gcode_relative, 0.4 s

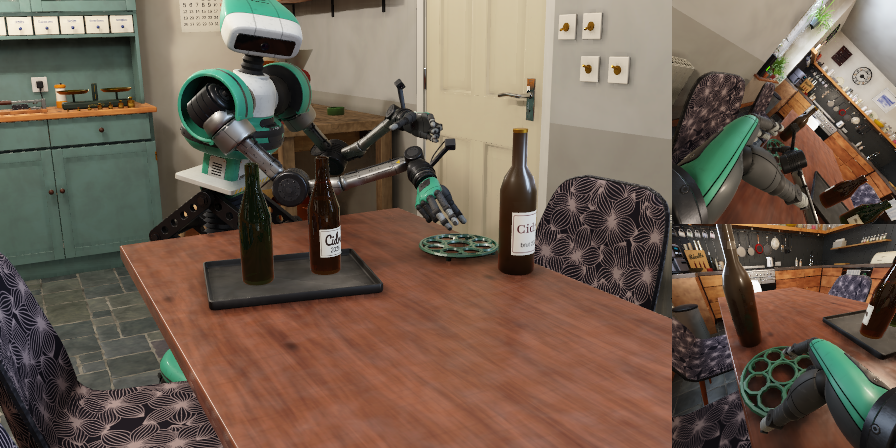R 718 -214 808, 65 -15 -74, -4 -98 17, 96, tips 15 -12 123, 24 103 125, 6 106 125, -10 40 66, -21 39 60. L 541 51 996, -3 -99 -13, -100 4 -3, 96, tips 15 12 123, 21 -106 124, 4 -106 125, -13 -107 122, -28 -104 102. Camera 1049 -1852 1238, -35 90 -25, 93 36 -3

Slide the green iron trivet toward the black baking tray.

T1 G91 G1 X0.9 Y-1.9 Z-24.1
